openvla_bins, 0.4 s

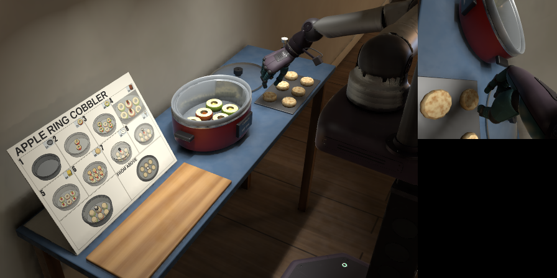R 219 -194 1648, -11 60 79, -92 24 -31, 15, tips 15 26 125, 15 68 126, 6 44 74, -10 40 66, -21 39 59. Base. Camera 890, -2 -81 -59

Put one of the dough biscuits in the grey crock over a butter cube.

128 136 133 128 128 128 107 128 114 128 128 143 128 128 128 128 128 128 128 128 128 128 128 128 128
